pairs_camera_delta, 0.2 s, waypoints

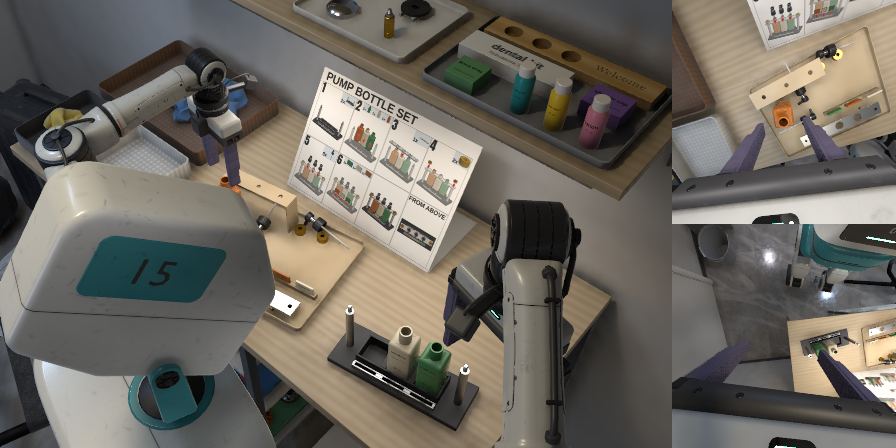R 184 181 850, 1 67 75, -54 -62 57, 128. L -239 -116 1520, 1 67 74, 63 57 -53, 72. Base. Camera 1226, -1 -67 -74

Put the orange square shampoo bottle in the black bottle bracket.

R: position x=+0 y=+0 z=+0 | L: position x=+0 y=+7 z=+9 rotation rx=+0.3 ry=-0.1 rz=-0.3 | base forward=+0 left=+0 turn_left=+0.0
